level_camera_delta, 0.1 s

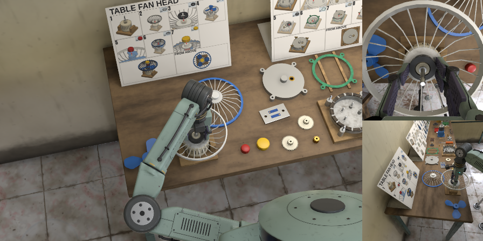R 25 1379 707, 0 100 1, 98 0 21, 52. Base. Camera 1488, -1 88 48, 100 2 0

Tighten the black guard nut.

R501500500499494500512
